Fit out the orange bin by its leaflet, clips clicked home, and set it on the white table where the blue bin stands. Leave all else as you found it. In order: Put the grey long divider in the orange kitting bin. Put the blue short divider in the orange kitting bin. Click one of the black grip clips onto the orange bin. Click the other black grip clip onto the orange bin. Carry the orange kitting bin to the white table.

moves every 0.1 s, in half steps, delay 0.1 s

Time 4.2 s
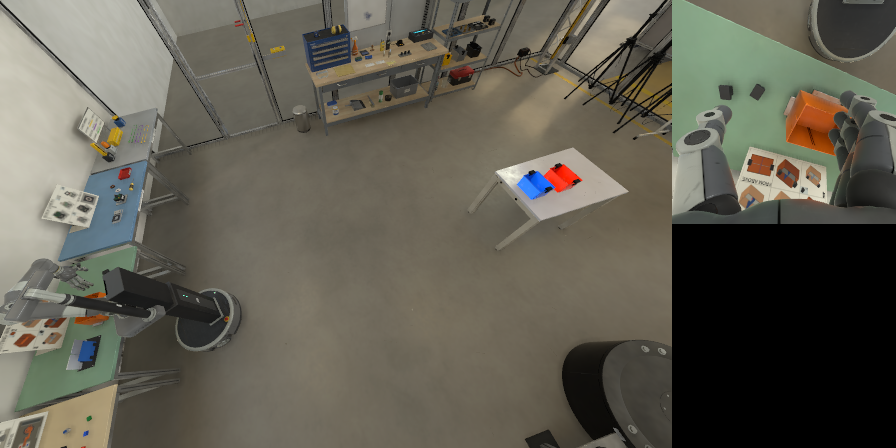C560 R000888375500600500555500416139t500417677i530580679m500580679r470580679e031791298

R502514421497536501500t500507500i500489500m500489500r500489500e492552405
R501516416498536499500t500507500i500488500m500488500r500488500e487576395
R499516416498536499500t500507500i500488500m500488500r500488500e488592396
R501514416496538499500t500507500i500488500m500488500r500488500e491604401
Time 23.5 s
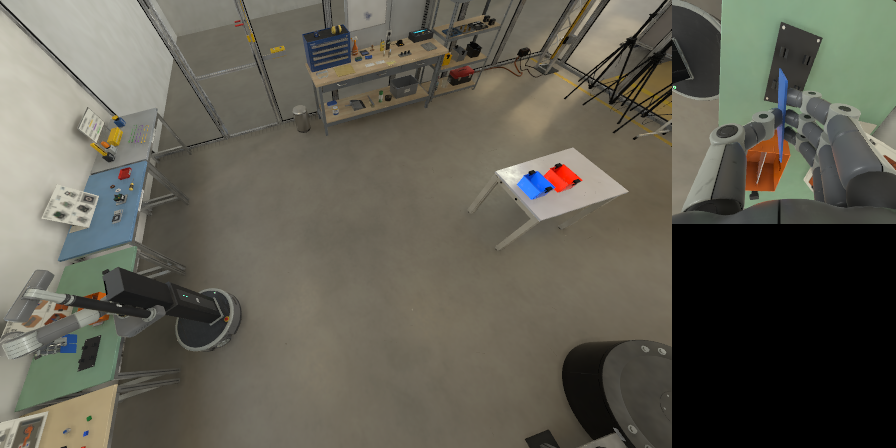C560 R000896265492599494417490445000t500488675i530508677m500508678r470508678e083781262

R482500564502464501500
R482500564502466501500
R480502565500464500500
R480502565500464500500
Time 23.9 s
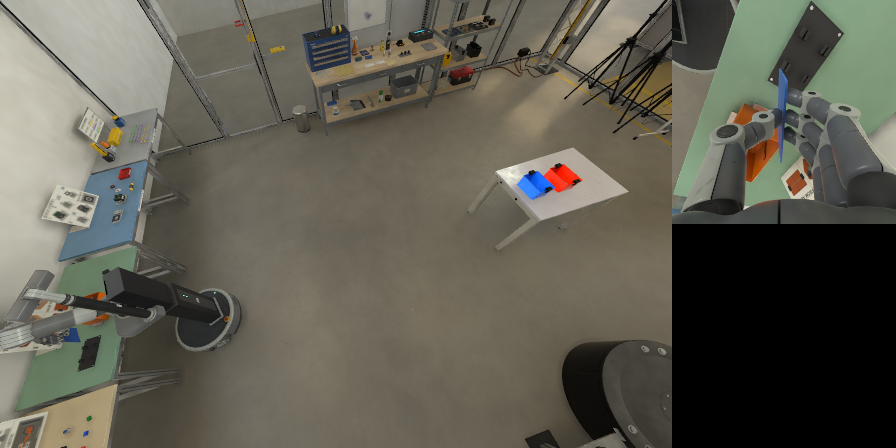C560 R000897280493599492436490424000t500488675i530508677m500508678r470508678e074777272

R482500566500464500500
R482500564500466500500e463496532
R480500563500466500500e464500529
R480502563502464501500e463500530
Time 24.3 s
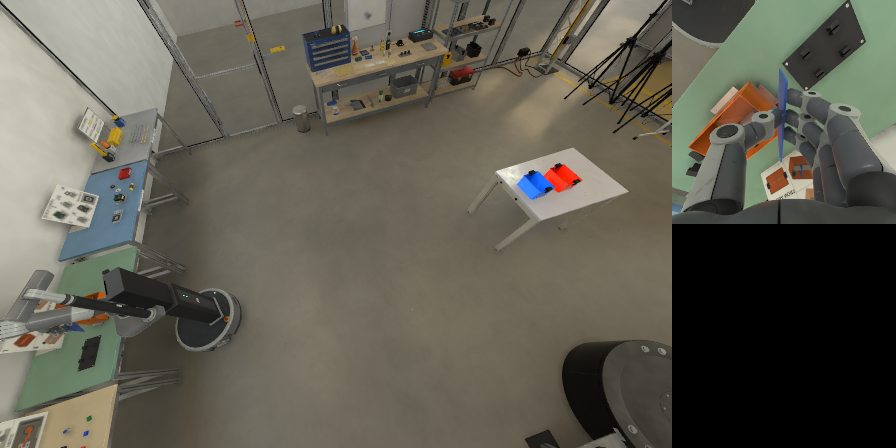C560 R000897292496599490456490411000t500488675i530508677m500508678r470508678e067775279

R480502565502464501500e463500532
R480500563500466500500e463502532
R482500564500466500500e465506531
R480500565499464502500e465506531
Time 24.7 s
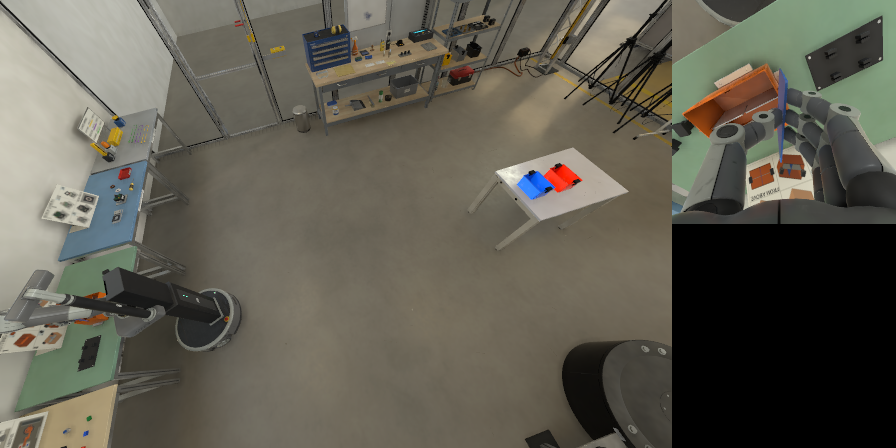C560 R000897307499599490482490402000t500488675i530508677m500508678r470508678e059776286

R482502564500464500500
R480502563502466501500
R482502559502468501500
R486500552500470500500
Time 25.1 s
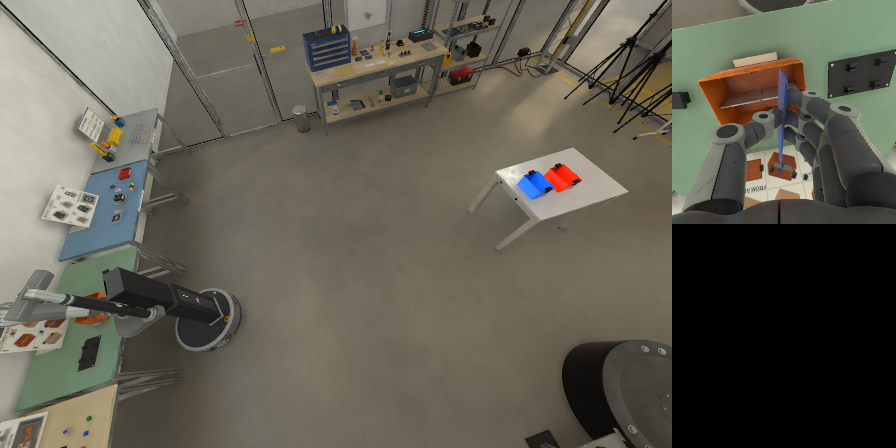C560 R000898323502599490513490401000t500488675i530508677m500508678r470508678e049778295

R490500539499478502500
R493500523499488502500
R497498510
R499500502
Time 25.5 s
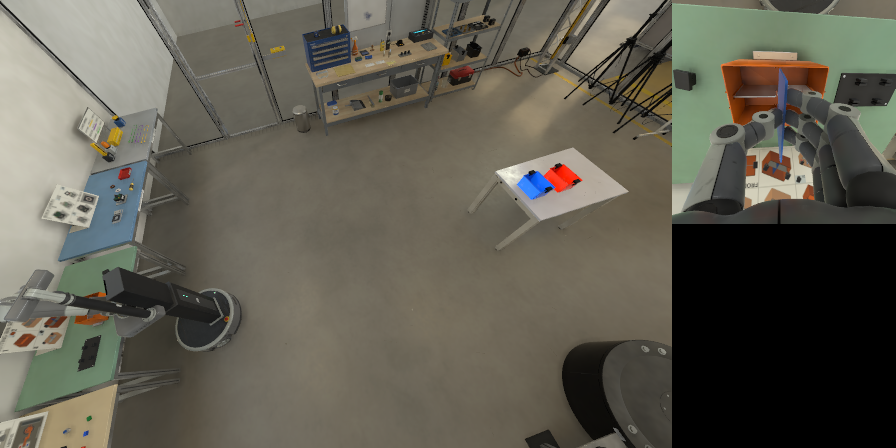C560 R000898330503599490527490404000t500488675i530508677m500508678r470508678e046779298

hold
hold
R500498500500498500500
hold
R500500500
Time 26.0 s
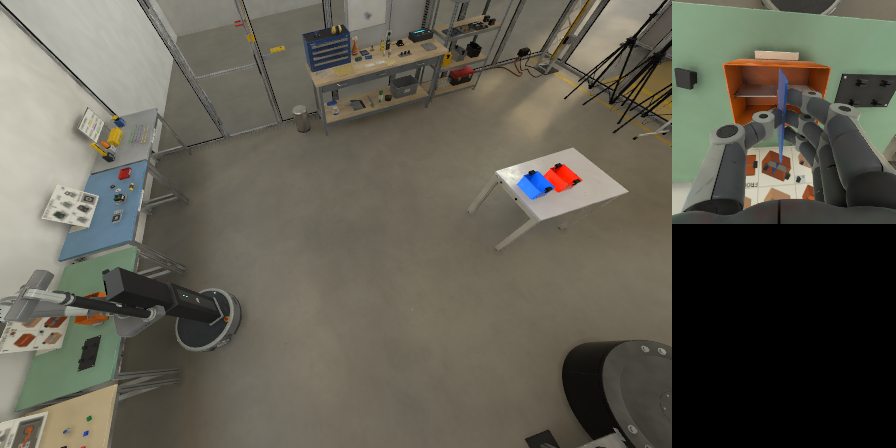C560 R000898330503599490528490405000t500488675i530508677m500508678r470508678e046779299

hold
hold
R500504500
R501508498
R501512498500498500500
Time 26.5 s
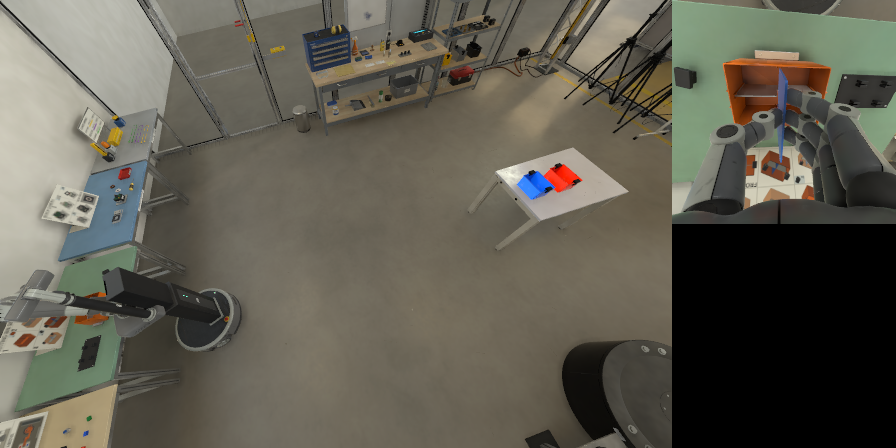C560 R000898330503599490528490405000t500488675i530508677m500508678r470508678e046779299

R501512498
R500510500
R500510500
R500510500
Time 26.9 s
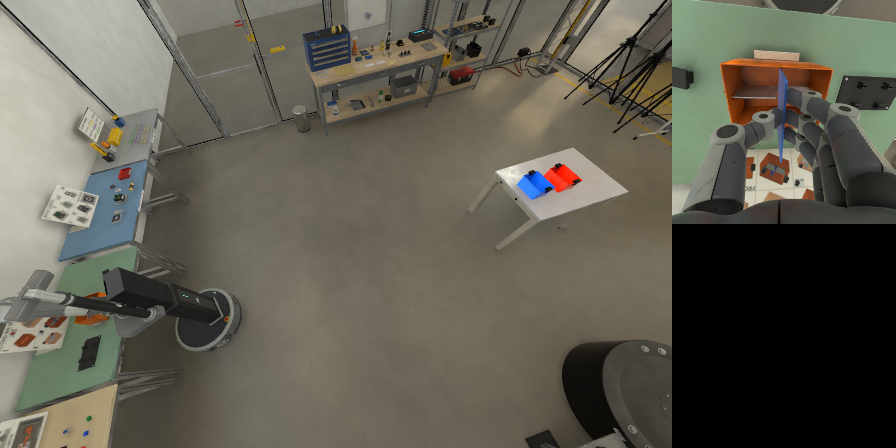C560 R000901330503599490529490405000t500488675i530508677m500508678r470508678e045780299

R500510500
R500510500
R500510500
R500510500
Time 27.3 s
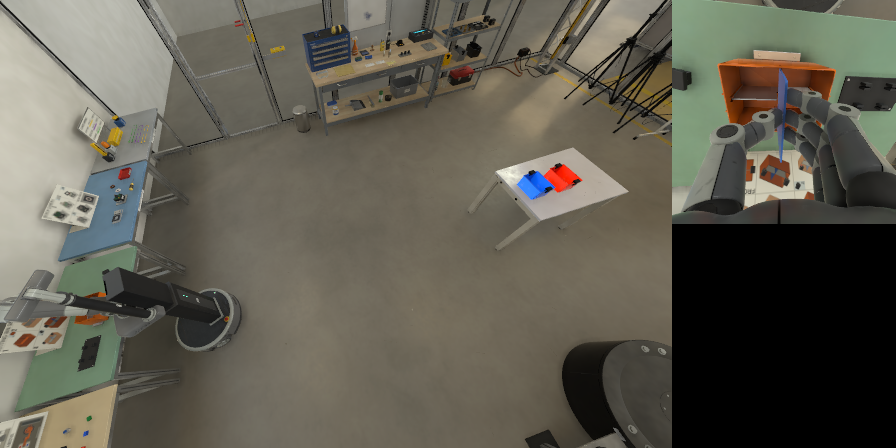C560 R000904330503599490529490405000t500488675i530508677m500508678r470508678e043781298

R500510500e495502509
R500510500e496500513
R499510502
R500510500
